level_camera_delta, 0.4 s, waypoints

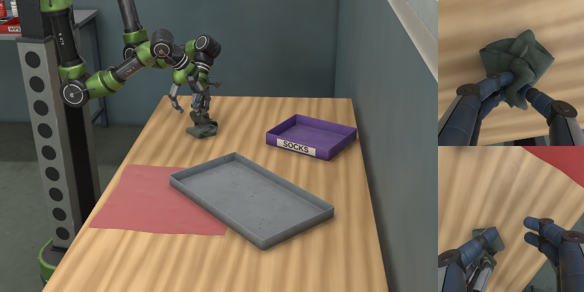R -130 714 1833, 0 100 0, -93 0 -37, 34, tips 0 -26 145, 12 25 146, -12 25 146. L -92 799 1996, 0 100 0, -47 0 -88, 2, tips 0 14 145, 12 -5 147, -12 -5 147. Base. Camera 877, -1 43 90, 100 3 0

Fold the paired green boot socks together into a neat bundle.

R500500501500500500501t500499500i500500500m500500500 L486522468499513500498t500492496i500504497m500504497
